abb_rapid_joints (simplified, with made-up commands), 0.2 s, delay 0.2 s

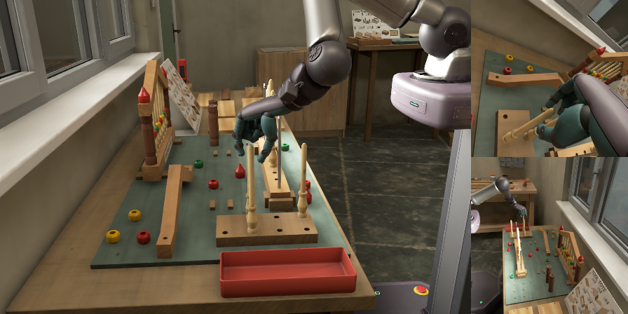R joints 6 61 60 105 72 -84 -50, 533 196 219, 15 -9 -98, 85 -50 18, 16, tips 15 25 124, 15 69 126, 6 44 74, -10 40 66, -21 39 59. Torso joints 730. Base. Camera 583 987 510, -2 -94 -35, -100 3 -3
MoveAbsJ [6.4,61.3,60.5,105.3,72.5,-83.5,-50.3], v10, fine, tool0;
g_MoveTo 16.5;
Set_thumb [14.6,24.9,124.4];
Set_index [15.4,69.1,125.7];
Set_middle [6.2,43.6,74.0];
Set_ring [-9.8,40.2,66.0];
Set_little [-21.1,38.9,59.4];
Set_torso [730.4];
Set_base [0.0,0.0,0.0];

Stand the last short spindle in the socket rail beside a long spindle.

g_MoveTo 6.5;
Set_thumb [15.0,31.5,124.4];
Set_index [15.5,60.1,125.8];
Set_middle [5.7,43.8,73.2];
Set_ring [-9.9,40.1,66.1];
Set_little [-21.0,39.1,58.6];
